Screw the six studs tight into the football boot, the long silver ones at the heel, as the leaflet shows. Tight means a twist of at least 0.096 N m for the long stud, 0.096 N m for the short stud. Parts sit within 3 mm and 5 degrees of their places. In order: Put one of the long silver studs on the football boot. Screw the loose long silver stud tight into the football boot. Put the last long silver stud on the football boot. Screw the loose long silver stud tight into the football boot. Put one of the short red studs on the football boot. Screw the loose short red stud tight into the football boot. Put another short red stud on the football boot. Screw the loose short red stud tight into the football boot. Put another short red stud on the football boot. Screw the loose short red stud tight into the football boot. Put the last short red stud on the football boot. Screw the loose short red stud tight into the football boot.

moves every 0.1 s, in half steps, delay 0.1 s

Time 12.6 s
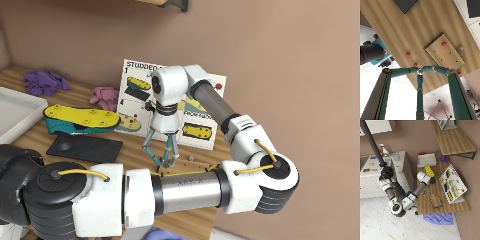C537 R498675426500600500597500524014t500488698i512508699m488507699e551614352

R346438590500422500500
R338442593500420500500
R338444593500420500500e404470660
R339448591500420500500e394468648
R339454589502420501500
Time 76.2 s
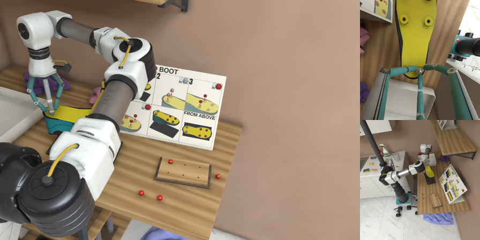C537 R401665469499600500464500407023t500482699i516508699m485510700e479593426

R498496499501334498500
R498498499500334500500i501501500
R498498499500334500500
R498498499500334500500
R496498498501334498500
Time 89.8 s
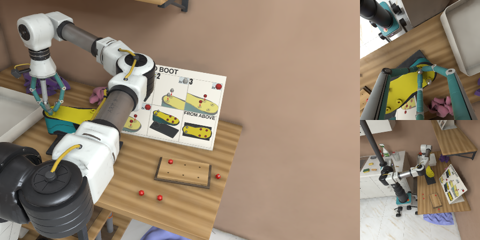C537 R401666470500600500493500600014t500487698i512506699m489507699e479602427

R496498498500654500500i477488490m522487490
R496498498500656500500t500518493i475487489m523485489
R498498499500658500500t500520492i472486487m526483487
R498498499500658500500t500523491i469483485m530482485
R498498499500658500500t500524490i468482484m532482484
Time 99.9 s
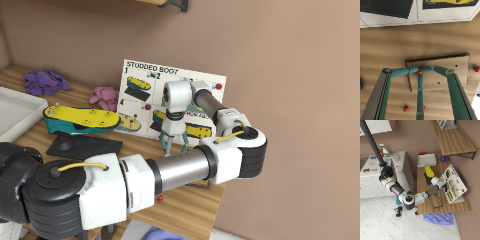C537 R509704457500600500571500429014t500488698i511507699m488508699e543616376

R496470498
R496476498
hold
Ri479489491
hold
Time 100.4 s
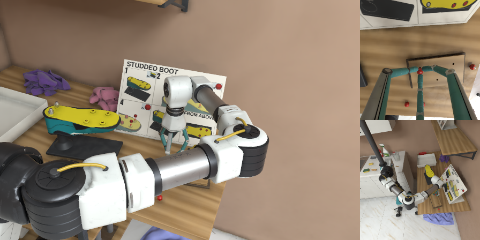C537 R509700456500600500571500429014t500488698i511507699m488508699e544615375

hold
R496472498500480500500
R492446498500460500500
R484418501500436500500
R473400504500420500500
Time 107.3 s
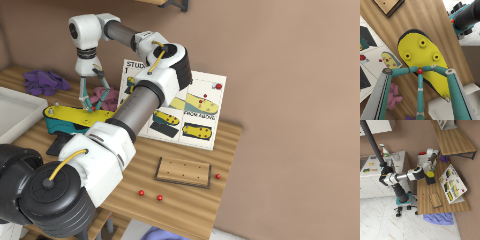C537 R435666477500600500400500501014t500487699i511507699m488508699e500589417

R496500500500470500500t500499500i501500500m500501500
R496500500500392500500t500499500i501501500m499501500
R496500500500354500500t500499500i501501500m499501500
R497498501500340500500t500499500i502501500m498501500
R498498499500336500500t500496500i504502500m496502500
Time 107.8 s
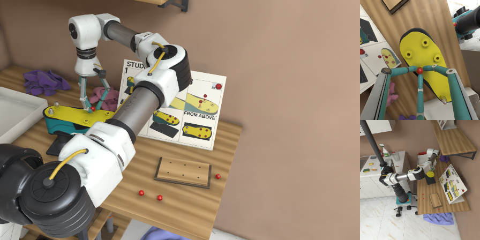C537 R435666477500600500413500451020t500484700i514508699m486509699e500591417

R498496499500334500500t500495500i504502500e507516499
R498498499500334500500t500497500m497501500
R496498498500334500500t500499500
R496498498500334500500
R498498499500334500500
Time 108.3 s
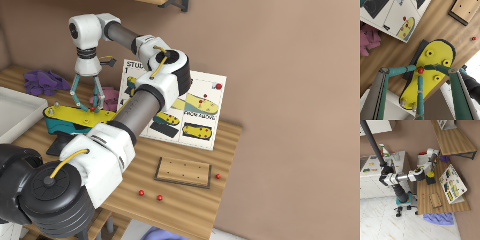C537 R435666478500600500506500400029t500479700i518510699m482511699e501594418

R498498499500334500500
R498498499500334500500
R496498498500334500500
R496498498500334500500e502510501
R496498498500334500500
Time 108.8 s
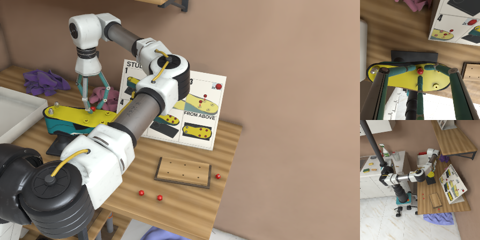C537 R435666478500600500588500452029t500479700i518510699m482511699e501597418

R496498498500334500500
R497498496500332500500
R497498496500332500500
R499498497500334500500
R498496499500334500500
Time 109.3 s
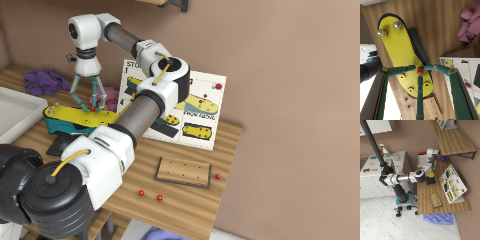C537 R435666477500600500574500567029t500479700i518510699m482511699e501600418

R498498499500334500500t500503500i498499500m501499500
R498498499500334500500t500505500i496498500m506496500e499508502
R496500498500342500500t500505500i496498500m503498500e500506500
R496498498500384500500t500505500i496497500m503498500
R496498498500432500500t500504500i496497500m503498500
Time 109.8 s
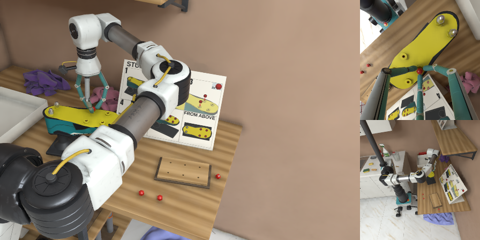C537 R435666477500600500477500597019t500485700i513508699m486508699e502601419

Rt500500499i497498500
Rt500505498i496497498m505498498
Rt500512496i488493495m512494495
Rt500518494i481489491m519490492
R498498499500508500500i481489491m520490492
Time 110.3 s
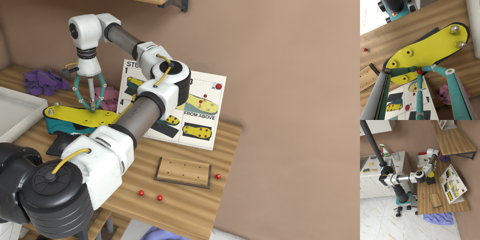C537 R435666477500600500465500594015t500486699i511506699m487507699e501601419

R498498499500550500500
R498498499500598500500
R498498499500636500500m519489492
R496498498500656500500
R496498498500662500500i480491492m517487492
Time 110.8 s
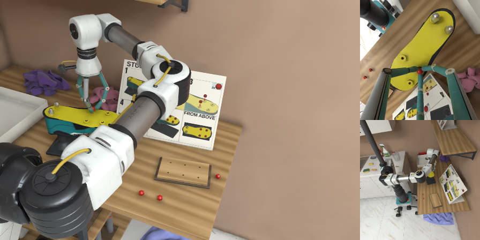C537 R435666477500600500514500599014t500487699i512505699m489508699e502601418

R498496499500666500500
R496496498500666500500e501486498
R496496498500666500500
R497496496500666500500
R496496498500666500500
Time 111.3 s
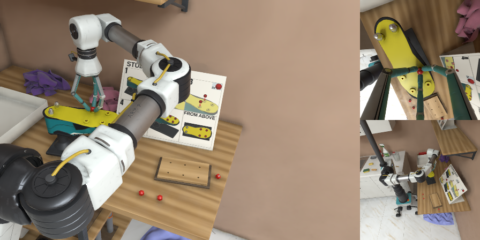C537 R435666477500600500598500520014t500487699i512506699m488508699e502598418

R496496498500666500500
R496498498500666500500i479491492m517486492
R496498498500666500500
R497498496498668499500
R496498498498668499500
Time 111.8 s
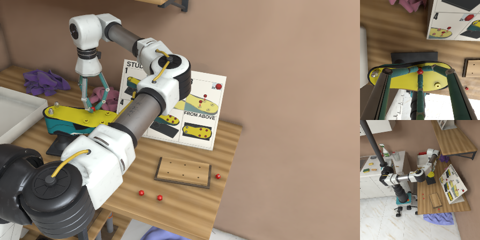C537 R435666478500600500561500421014t500487699i512506699m488508699e502596418

R496498498500666500500e496482498
R496498498500666500500
R496498498500666500500
R496498498500666500500
R496498498500666500500
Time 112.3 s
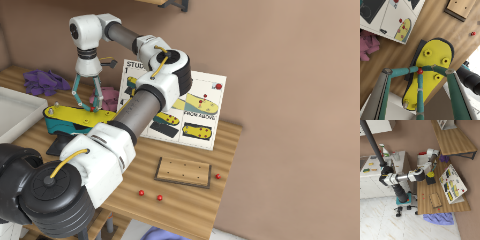C537 R436666477500600500455500411014t500487699i512506699m488508699e501593417

R495498497500666500500
R495498497500666500500
R494498499500668500500
R496498500500650500500t500511496i484493494m513490494e492480498
R496498500500568500500t500504499i495498498m505497498
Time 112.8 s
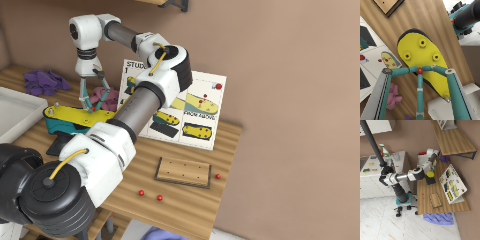C537 R435666477500600500400500491014t500487699i511506699m488507699e501591417

R496498500500470500500t500499500i500501500m500501500
R496498500500392500500i501501500m499501500
R498498499500354500500t500499500i501501500m499501500
R498498499500340500500t500499500i502501500m498501500
R498498499500336500500t500497499i505502500m496502500
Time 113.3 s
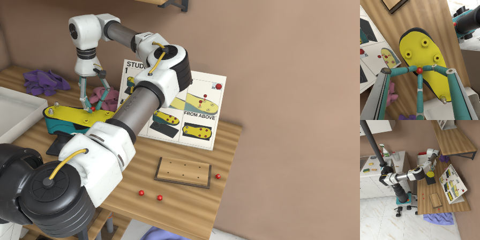C537 R435666477500600500413500451020t500483699i514508699m486508699e501591417

R496498498500334500500t500496499i504502500
R497498496500334500500t500497500i503502500
R499498497500334500500
R501498498501334498500m499500501e504512500
R498498499500334500500e502510501
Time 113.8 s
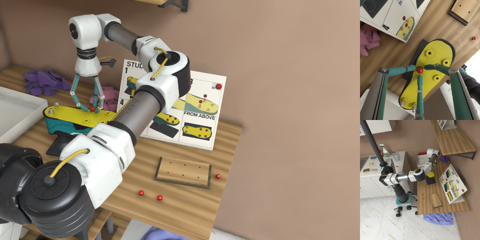C537 R435666477500600499495499400028t500479699i518510699m483510699e501595418

R498498499500334500500
R496498500500334500500
R498498499502334501500
R496498498502334501500
R497498496500334500500
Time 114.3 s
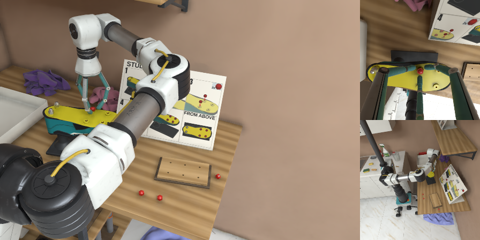C537 R435666477500600500593500462029t500479699i518510699m482510700e501597418

R496498498500332500500
R496498498500332500500
R498498499500334500500
R498498499500334500500e503508499
R498498499500334500500
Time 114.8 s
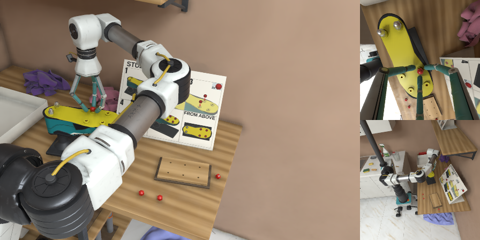C537 R435666477500600500574500567029t500479699i518510699m482510700e502600418

R496498498500334500500t500502500i498499500m503498499
R496498498500334500500t500507500i496498500m505497499
R496498498500342500500t500504500i496498500m505498500
R496498498500384500500t500504500i496498500m504498500
R496498498500432500500t500504500i496498500m500501500
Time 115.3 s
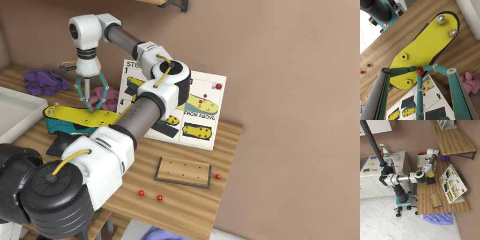C537 R435666477500600500477500597019t500485699i514508699m486508700e502602419

Rt500502499i497498499m505498498
Rt500506497i491495496m512494495
R498498499t500510496i487492494m517491494
Rm515492495
R498496499500508500500i489493496
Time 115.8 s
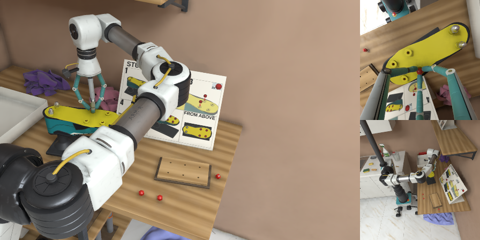C537 R435666477500600500465500594015t500486698i511507698m487507699e502602419

R498496499500550500500
R498496499501598498500
R498498499501636498500
R496498498501656498500i487496495m512491495e502488496
R496498498500662500500t500510497i485496495m512489495
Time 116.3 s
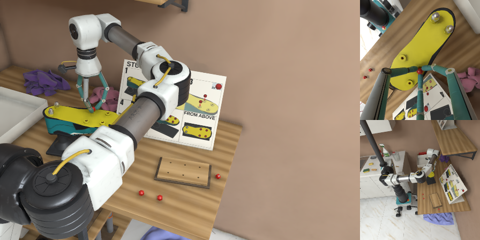C537 R435666477500600500525500597015t500486698i513505699m489508699e501601419

R496496498500666500500t500512496i483495493m515488493
R499498497500666500500t500514495i481493492m517487492
R499496497500666500500i480492492m518486491
R499496497500666500500
R499496497500666500500i480493492
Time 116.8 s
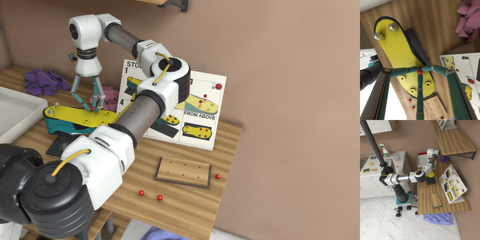C537 R435666477500600500598500520014t500487698i512505698m488507699e502599418

R496498498500666500500
R496498498501666498500e500484496
R496498498501666498500
R496496498501666498500
R496498498500668500500
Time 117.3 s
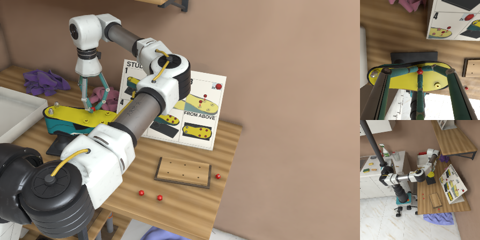C537 R435666477500600500561500421014t500487698i512506698m488507699e501596418

R496496498500668500500
R496496498500666500500i480494492m517485491
R496496500500666500500
R496496500500666500500e496482498
R496496500500666500500
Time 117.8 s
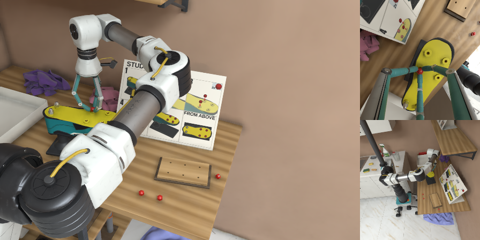C537 R435666477500600500465500406014t500487698i511506698m488507699e501594417

R496496500500666500500
R496496500500666500500
R496496500500668500500
R496496500501650498500t500510496i485495494m513489494
R496496500500568500500t500504499i495498498m505496498
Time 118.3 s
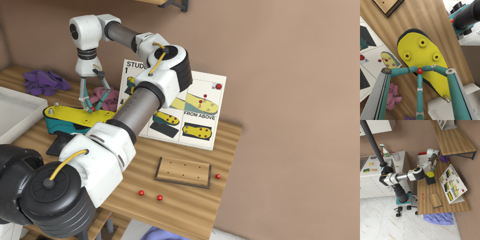C537 R435666477500600500400500491014t500487698i511506698m488506699e501591417

R497496501500470500500t500499500i501500500m500501500
R497496501500392500500i501501500m499501500
R498498499500354500500t500499500i501502500m498501500
R498498499500340500500t500499500i501501500m498501500e503518504
R498498499500336500500t500498500i502501500m497502500
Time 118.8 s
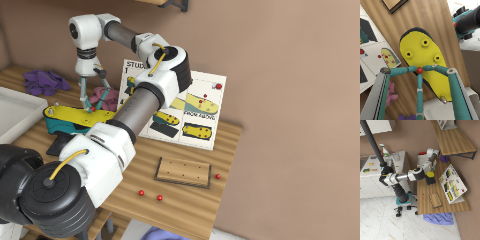C537 R435666477500600500408500460020t500484699i514508699m486508699e500591417

R498498499500334500500
R497500496500334500500
R498500499500334500500t500499500i502501500m499501500
R498498499502334501500t500498500m499501500
R496496498502334501500t500498501
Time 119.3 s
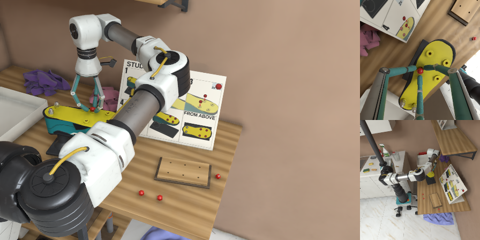C537 R435666478500600499506499400026t500481699i517509699m483510699e501595418

R497498496502334501500i501501501
R496498498500334500500
R498498499501334498500
R498498499500334500500
R496498498500334500500
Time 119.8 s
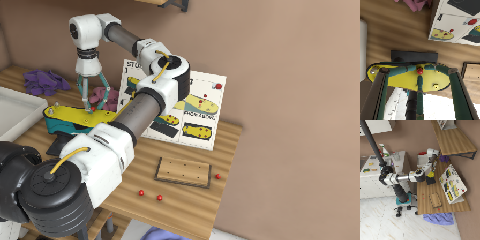C537 R435666478500600500593500462028t500480700i518510700m483510699e501598418

R499498497500334500500
R499498497500334500500
R497496496500332500500
R496498498500332500500
R496498498500334500500e502506501
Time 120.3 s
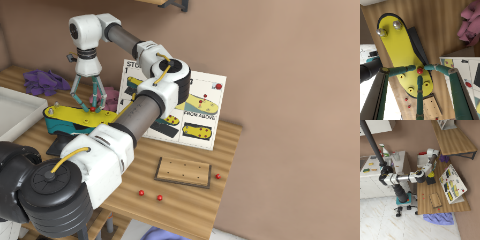C537 R435666477500600500574500567028t500480700i518510700m483510699e501600418

R496498498500334500500t500503500i497498500m501499501e502504501
R498498499500334500500t500505500i495497500m503498501
R498496499500342500500t500505500i495497500m504498500
R498496499500384500500t500505500i495497500m505497500
R498498499500432500500t500502499i497498499m504498499
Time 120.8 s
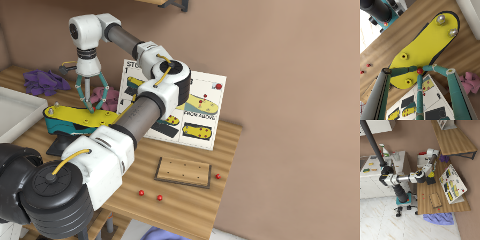C537 R435666477500600500477500597018t500485700i513508700m486508700e502601419

Rt500508497i490494496m510494496
Rt500513495i484490493m517491493
Rt500514495i482489492m517491493
R496498498m517492493
R496498498500508500500t500514495i482488492m518492493
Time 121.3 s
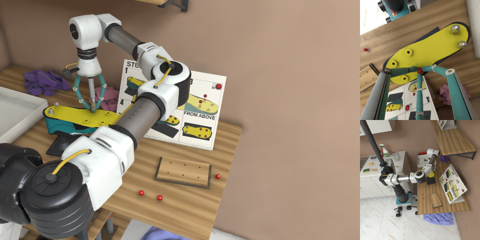C537 R435666477500600500465500594014t500486699i511507699m488506699e502602419

R496498498500550500500
R496498498500598500500i481487491m519492492
R496498498500636500500t500515495m519491492
R496498498500656500500i480488491m518490492
R496498498500662500500
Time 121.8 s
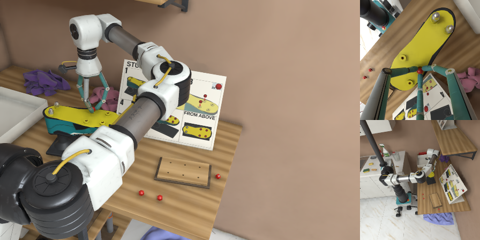C537 R435666477500600500525500597014t500487699i512506699m489507699e502601418

R496498500500666500500e498488499
R496498500500666500500
R496498500500666500500
R496498498500666500500
R496498500500666500500
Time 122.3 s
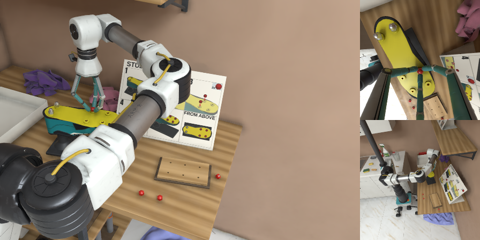C537 R435666477500600500598500520014t500487698i512506699m489507699e502599418

R497498501500666500500
R497498501500666500500i479488491m518488492
R497498501500668500500e498486499
R496498498500668500500
R496498498498666499500
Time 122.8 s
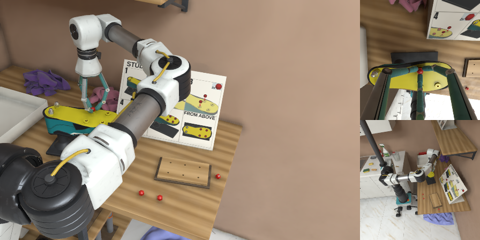C537 R435666477499600500569500428014t500487698i512507699m489507699e502598418

R498498499498666499500
R498498499500666500500
R498498499501666498500
R498498499500666500500
R498498499500666500500e496480498
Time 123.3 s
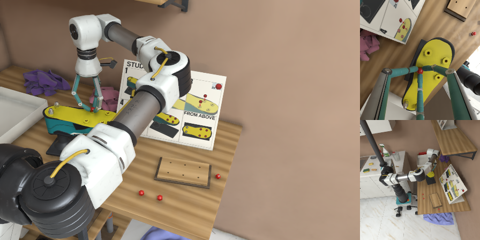C537 R435666477500600500465500406014t500487699i512506699m489507699e501595417

R498498499500668500500
R496496498500668500500
R496498498500666500500
R496496498500650500500t500511496i484491493m513492494
R496496498500568500500t500504499i494497498m505497498
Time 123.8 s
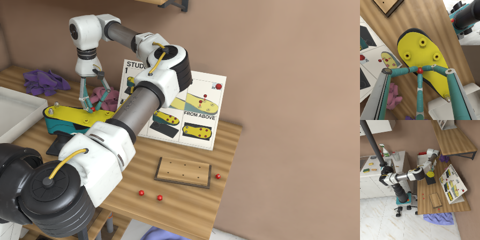C537 R435666477500600500400500491014t500487699i512506699m489507699e501591417

R496496498500474500500t500499500i500501500m499500500
R497498496500396500500t500499500i501501500m499501500
R497498496500358500500t500499500i502501500m499501500
R499498497500344500500t500499500m499502500
R498498499500340500500t500497500i503502500m497502500
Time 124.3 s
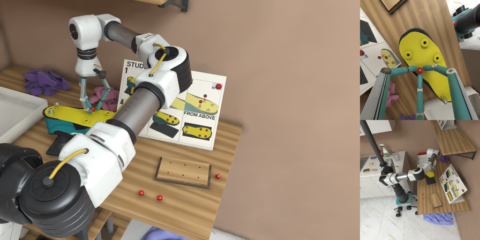C537 R435666477500600500412500452020t500484699i515508700m486508699e501592417

R498498499500338500500
R496500498500338500500t500498500i503502500e501514503
R496498498501338498500t500498500m498501500
R497498496501338498500
R496498498500338500500
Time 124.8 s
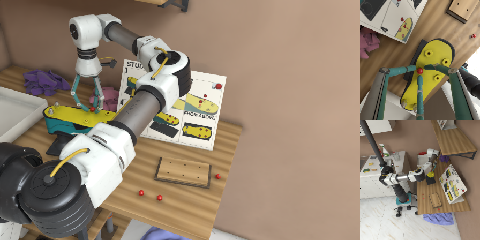C537 R435666477500600500501500400028t500480699i518510700m482510699e501595418

R498500499500338500500
R497498501500338500500
R496498498500338500500
R496498498500338500500
R496498498500338500500
